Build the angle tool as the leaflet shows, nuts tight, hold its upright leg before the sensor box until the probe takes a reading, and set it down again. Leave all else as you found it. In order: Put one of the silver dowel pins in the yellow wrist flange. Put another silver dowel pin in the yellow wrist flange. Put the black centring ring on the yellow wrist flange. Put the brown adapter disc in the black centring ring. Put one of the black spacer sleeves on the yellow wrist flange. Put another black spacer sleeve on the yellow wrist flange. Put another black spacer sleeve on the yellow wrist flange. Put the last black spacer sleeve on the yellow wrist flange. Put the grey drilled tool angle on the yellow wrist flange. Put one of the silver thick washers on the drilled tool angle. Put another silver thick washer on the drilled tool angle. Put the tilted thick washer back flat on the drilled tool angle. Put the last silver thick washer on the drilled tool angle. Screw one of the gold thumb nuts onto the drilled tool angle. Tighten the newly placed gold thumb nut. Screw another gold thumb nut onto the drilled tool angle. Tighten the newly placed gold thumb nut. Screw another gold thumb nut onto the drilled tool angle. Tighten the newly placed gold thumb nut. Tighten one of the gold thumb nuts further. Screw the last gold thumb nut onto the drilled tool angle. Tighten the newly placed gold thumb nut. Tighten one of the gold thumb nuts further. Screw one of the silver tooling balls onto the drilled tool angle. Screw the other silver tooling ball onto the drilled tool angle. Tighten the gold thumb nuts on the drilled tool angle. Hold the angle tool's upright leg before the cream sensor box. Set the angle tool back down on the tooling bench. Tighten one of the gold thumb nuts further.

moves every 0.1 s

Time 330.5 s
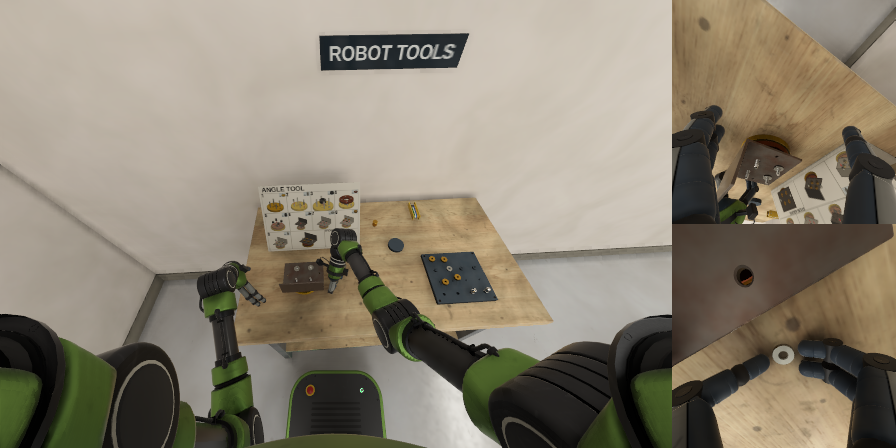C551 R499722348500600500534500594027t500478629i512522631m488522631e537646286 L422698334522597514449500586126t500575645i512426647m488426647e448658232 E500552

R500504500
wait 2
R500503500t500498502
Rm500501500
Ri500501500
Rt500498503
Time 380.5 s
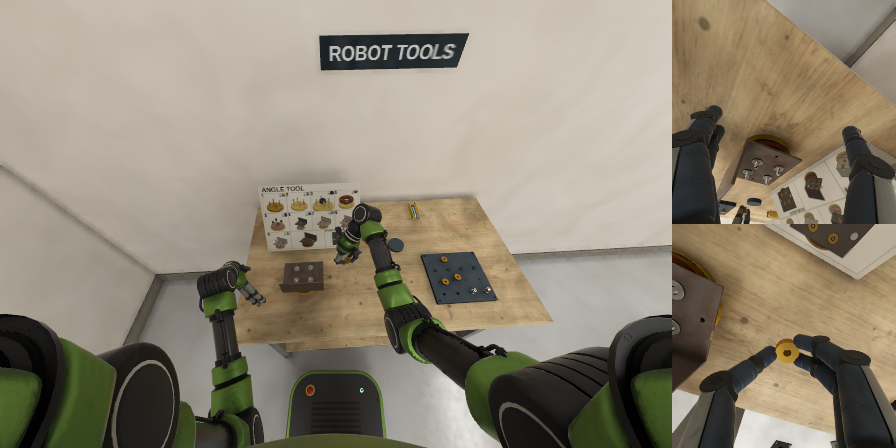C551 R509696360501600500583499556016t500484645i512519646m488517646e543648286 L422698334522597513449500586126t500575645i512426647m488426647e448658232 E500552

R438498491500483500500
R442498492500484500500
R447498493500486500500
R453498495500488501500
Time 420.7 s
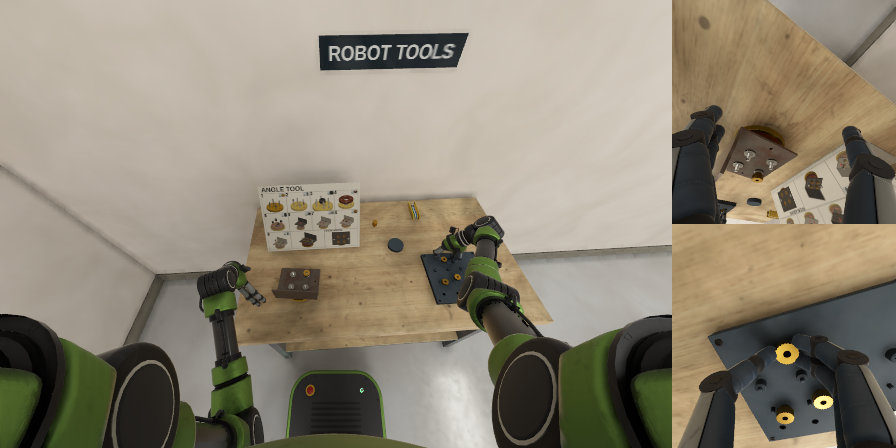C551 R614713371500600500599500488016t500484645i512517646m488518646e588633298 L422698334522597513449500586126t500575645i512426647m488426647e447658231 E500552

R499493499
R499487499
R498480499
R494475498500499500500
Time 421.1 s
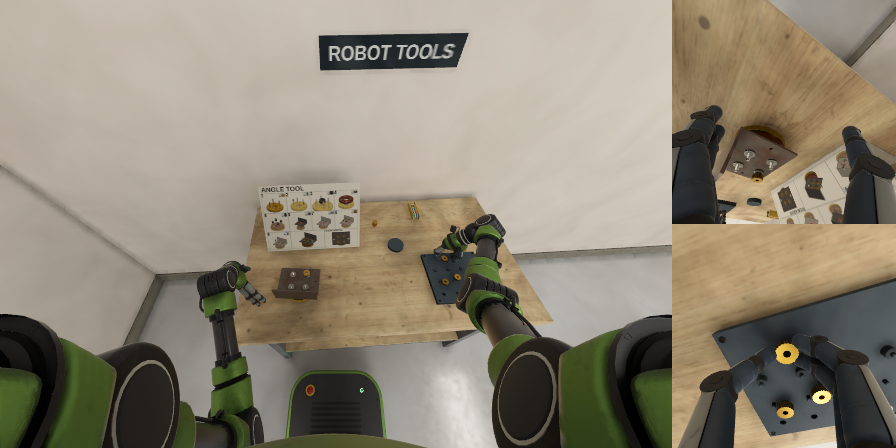C551 R614711371500600500599500488016t500484645i512517646m488518646e587634297 L422698334522597513449500586126t500575645i512426647m488426647e447658231 E500552

R483474498500498500500
R469476497499496500500
R455478496499494500500
R444480495500492500500
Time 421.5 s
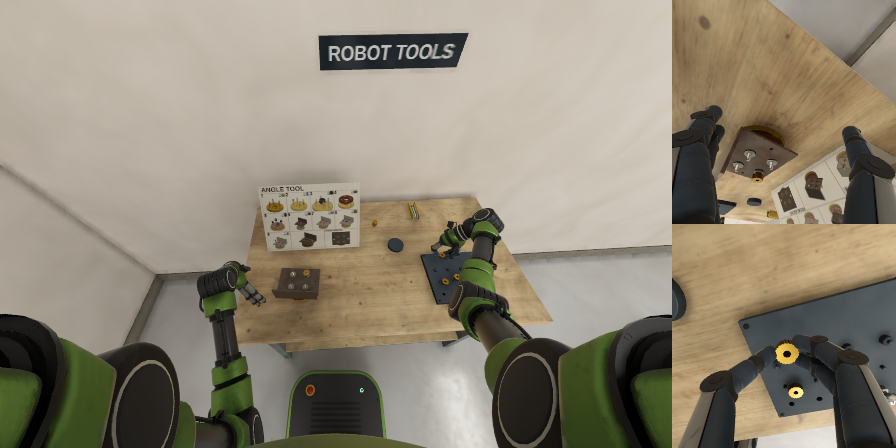C551 R607703371500600500600500491016t500484645i512517646m488518646e582639294 L422698334522597513449500586126t500575645i512426647m488426647e447658231 E500552

R436484493500490500500
R431490491500489500500
R429494489500488500500
R428496487500488500500
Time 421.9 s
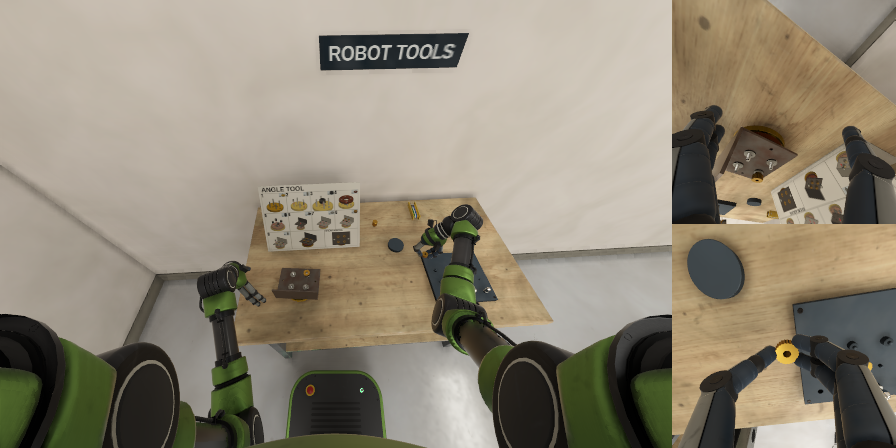C551 R586699369501600500600499502016t500484645i512517646m488517646e572645288 L422698334522597513449500586126t500575645i512426647m488426647e448658232 E500552

R428497486500489500500
R428497486500490501500
R428498487500490501500
R429498488500489501500
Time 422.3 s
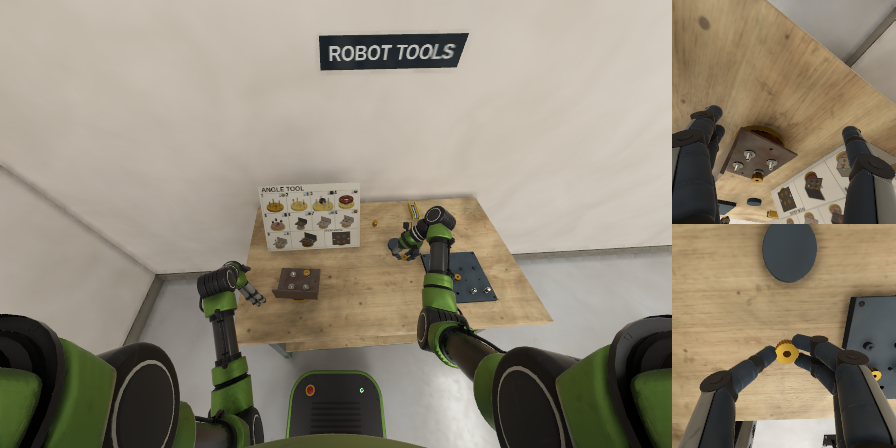C551 R564699365501600500599499514016t500484645i512517646m488517646e563650283 L422698334522597513449500586126t500575645i512426647m488426647e448658232 E500552

R429498489500488501500
R429498490500486500500
R429499489500485500500
R428499489500484500500
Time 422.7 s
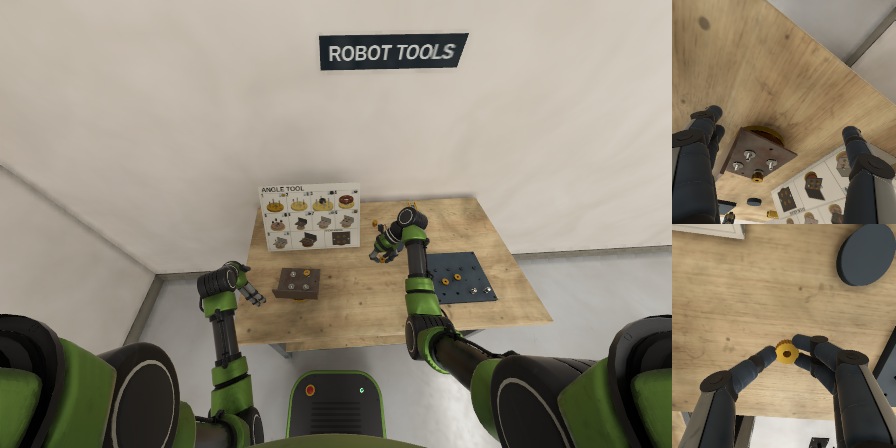C551 R541698362501600500596499528016t500484645i512517646m488517646e555651280 L422698334522597513449500586126t500575645i512426647m488426647e448658232 E500552

R428498489500483501500
R427497489500482501500
R428497488500481501500
R429498486500481501500
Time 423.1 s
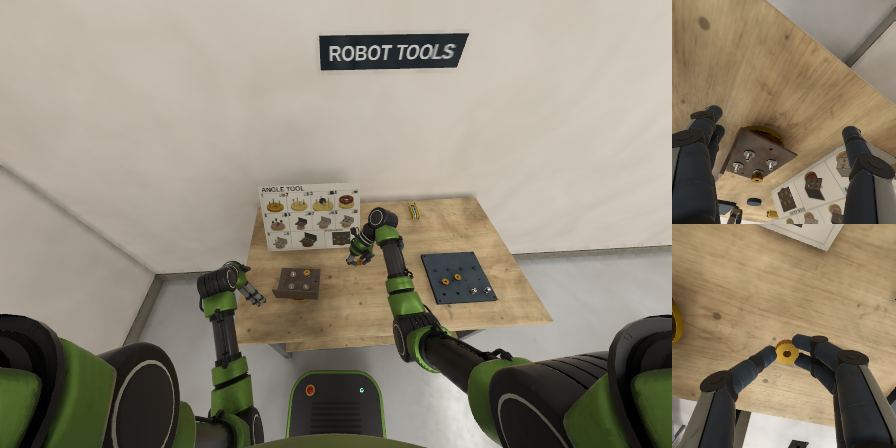C551 R518698358501600501589499546016t500484645i512517646m488517646e548650281 L422698334522597513449500586126t500575645i512426647m488426647e448658232 E500552

R431498486499480501500
R431497487500479501500
R430498488500478500500
R429499488500478500500
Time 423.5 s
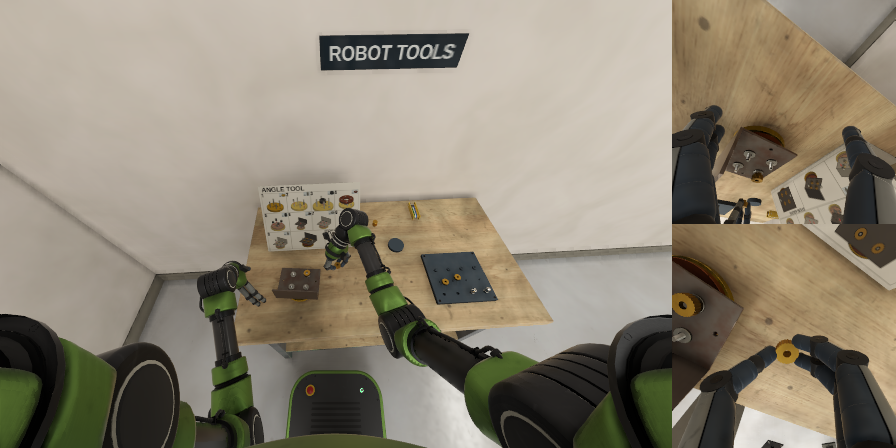C551 R496697354501600500576499565016t500484645i512517646m488517646e539648285 L422698334522597513449500586126t500575645i512426647m488426647e448658232 E500552

R431499489500477501500
R434497490500476501500
R437496491500476501500
R441496492500477501500
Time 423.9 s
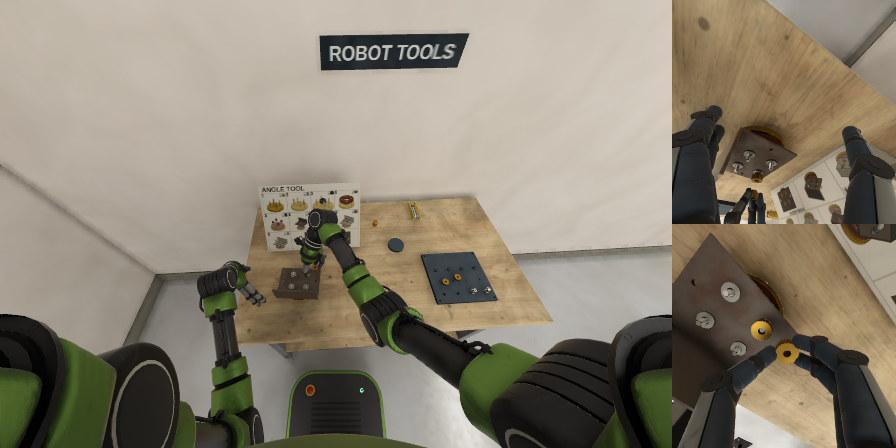C551 R475697351501600500557499582016t500484645i512517646m488517646e528642290 L422698334522597513449500586126t500575645i512426647m488426647e448658232 E500552

R451498494500479501500
R462499496500482501500
R472500497500484500500
R478500498500486500500
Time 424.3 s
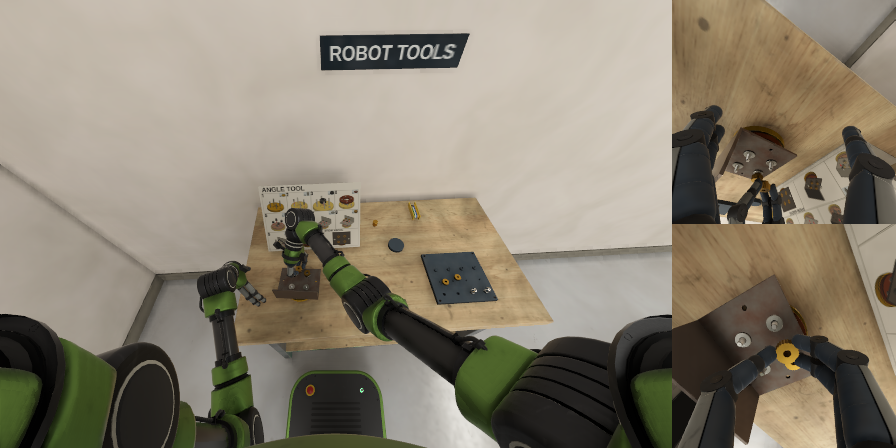C551 R461697350500600500539500592016t500484645i512517646m488517646e518633296 L422698334522597513449500586126t500575645i512426647m488426647e448658231 E500552

R484502498500488500500
R488503498500490500500
R492505498500492501500
R494505498
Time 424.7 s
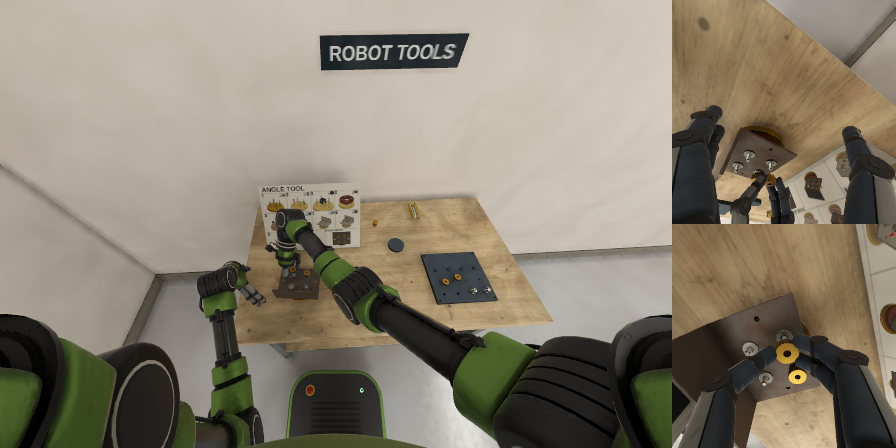C551 R456698350501600500528500596016t500484645i512517646m488517646e512628299 L422698334522597513449500586126t500575645i512426647m488426647e448658231 E500552

R497504498500497500500
hold
Rt500511496
hold
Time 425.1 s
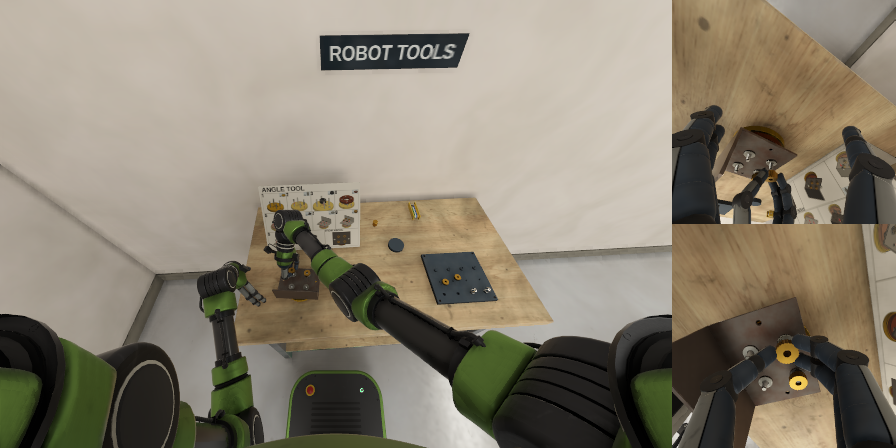C551 R455700349501600500524500597016t500484645i512517646m488517646e511626299 L422698334522597513449500586126t500575645i512426647m488426647e448658231 E500552

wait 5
R503500499
hold
hold
hold
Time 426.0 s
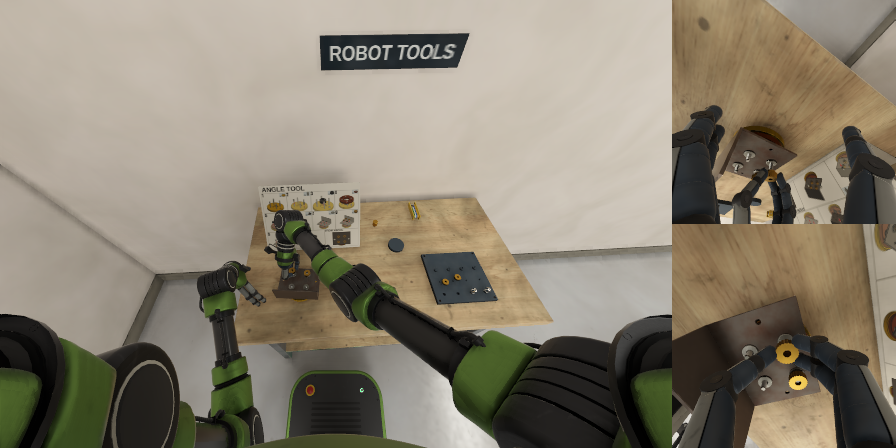C551 R455700349501600500524500597016t500484645i512517646m488517646e511626299 L422698334522597513449500586126t500575645i512426647m488426647e448658231 E500552

hold
R502499498
R502499497
R502500497
R502501498
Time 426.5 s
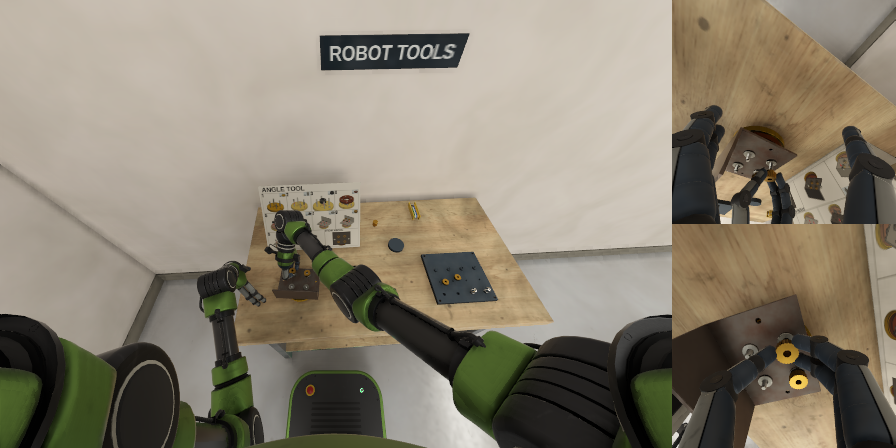C551 R456700349501600500524500597016t500484645i512517646m488517646e512627299 L422698334522597513449500586126t500575645i512426647m488426647e448658231 E500552

hold
hold
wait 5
R501500499
hold
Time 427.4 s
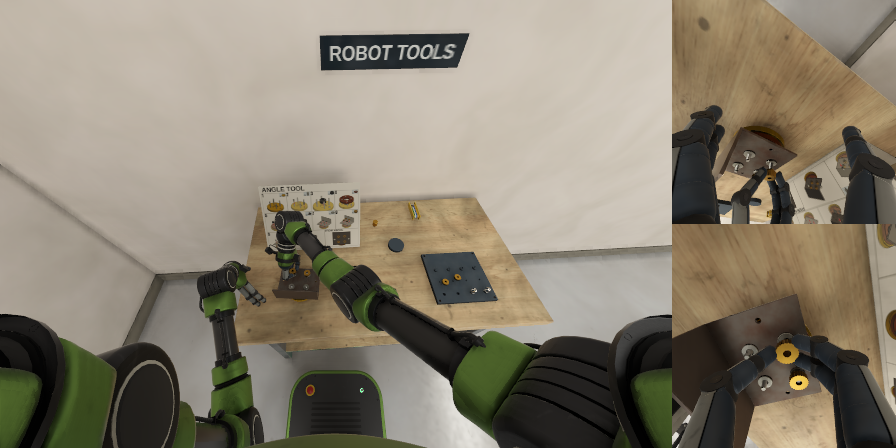C551 R456700349501600500524500597016t500484645i512517646m488517646e512627299 L422698334522597513449500586126t500575645i512426647m488426647e448658231 E500552

R501502499
R501502499
R501503498
R501503498
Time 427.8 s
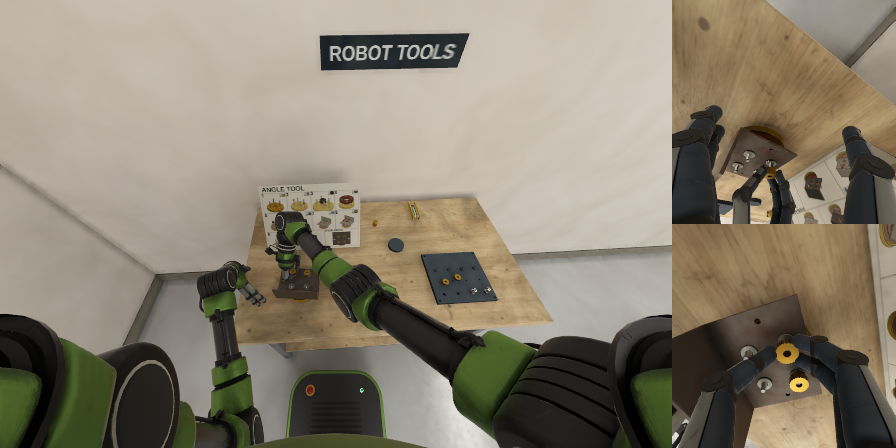C551 R456701349501600500524500597016t500484645i512517646m488517646e511627299 L422698334522597513449500586126t500575645i512426647m488426647e448658231 E500552

R502504498
R502504498
R502504499t500510496i500488495
R502503498
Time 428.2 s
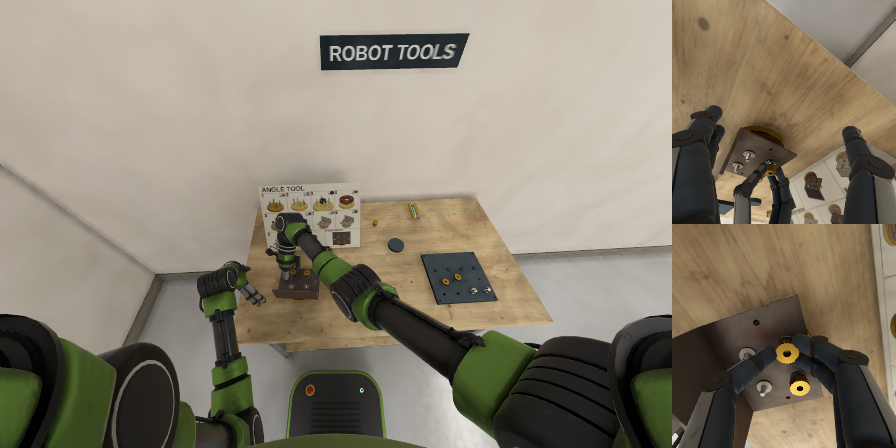C551 R456703349500600500524500597016t500484645i512517646m488517646e511627299 L422698334522597513449500586126t500575645i512426647m488426647e448658231 E500552

hold
hold
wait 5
R502501498500504500500
R502501498500509500500
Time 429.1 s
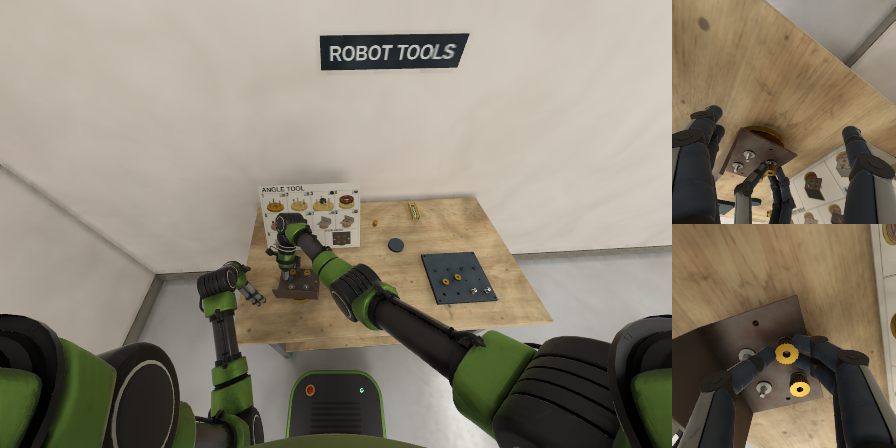C551 R456703349500600500526500597016t500484645i512517646m488517646e511627299 L422698334522597513449500586126t500575645i512426647m488426647e448658231 E500552

R502501498500517500500
R502500498500524500500
R502501499500531500500
R501501499500537501500
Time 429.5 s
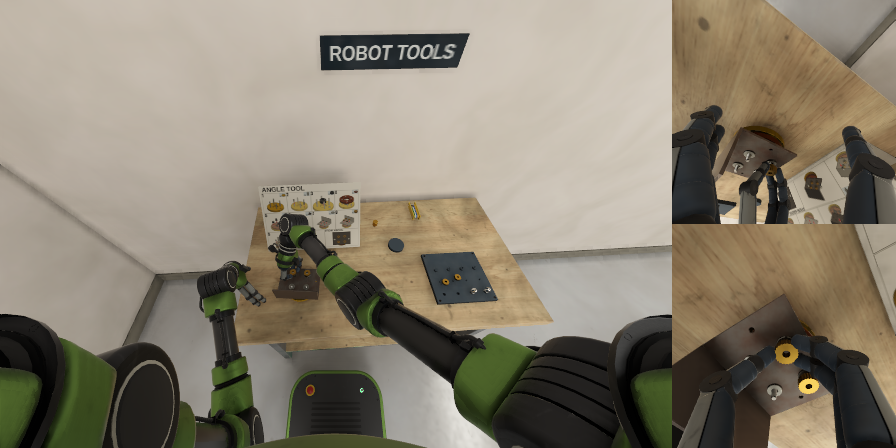C551 R456703349501600500550499587016t500484645i512516646m488516646e515631297 L422698334522597513449500586126t500575645i512426647m488426647e448658231 E500552

R501500499500542501500
R501500499500544501500i500490497
R501500499500545500500
R501500499500545500500
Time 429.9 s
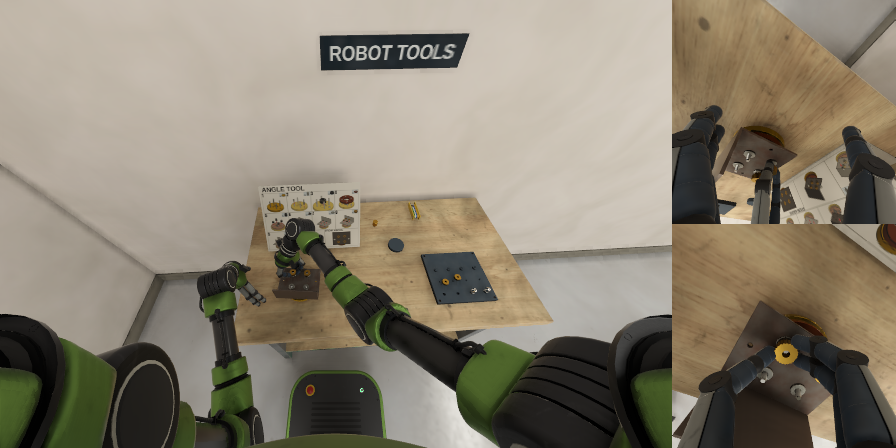C551 R455703350501600500583499555016t500483645i512516646m488516646e520638290 L422698334522597514449500586126t500575645i512426647m488426647e448658232 E500552

R501500500500545501500
R501501500500545501500
R501501500501545501500
R502501500501545500500
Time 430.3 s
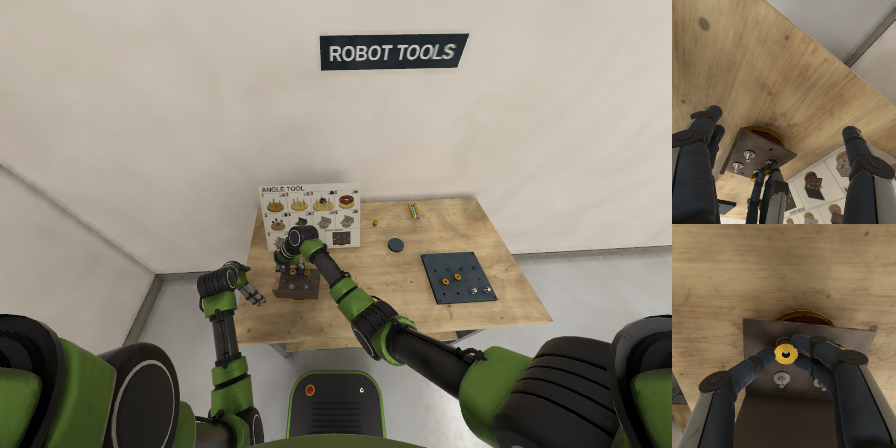C551 R455703350501600500599499516016t500483645i512516646m488516646e524644284 L422698334522597514449500586126t500575645i512426647m488426647e448658232 E500552

R502501501501545500500
R502501501500544501500
R502501501500540501500
R502501501501535501500
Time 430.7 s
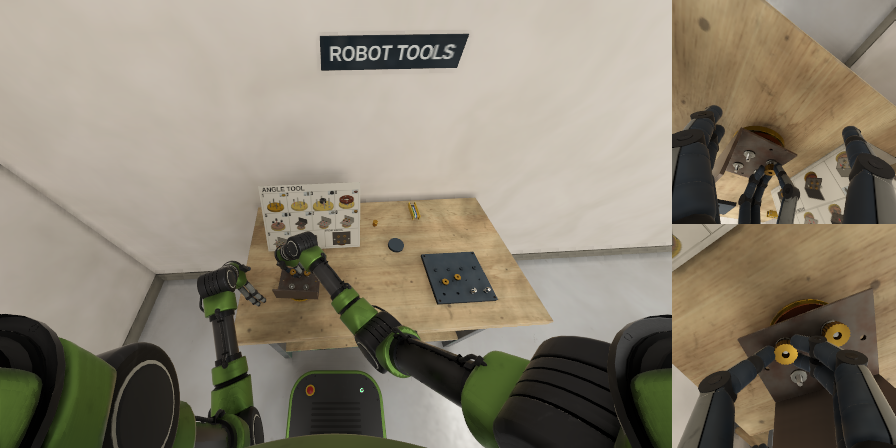C551 R456703351500600499594499465016t500483645i512515646m488516646e527648278 L422698335522597514449500586126t500575645i512426647m488426647e448658232 E500552

R502500501501528500500
R501500501501521500500
R501500501501513500500
hold
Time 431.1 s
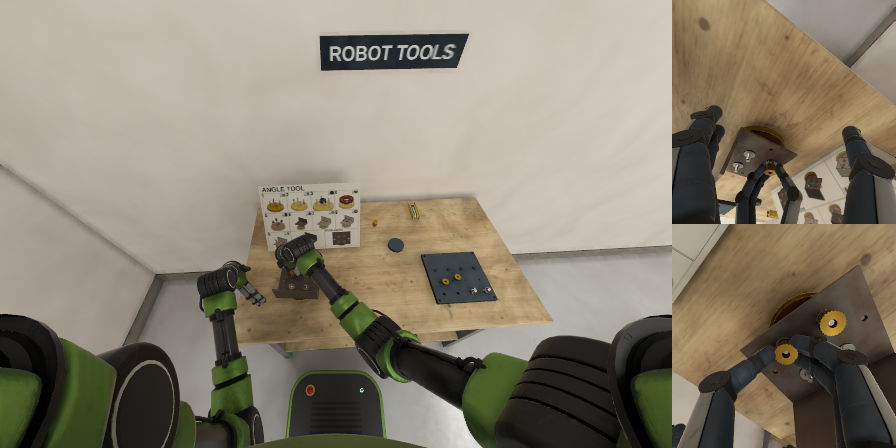C551 R456703351500600500584500445016t500483645i512516646m488516646e527649276 L422698335522597514449500586126t500575645i512426647m488426647e448658232 E500552

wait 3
R502501500t500509497i500493498m500493498
Rt500503499i500498499m500498499
Rt500499500i500501500m500501500
Rt500498500i500502500m500502500
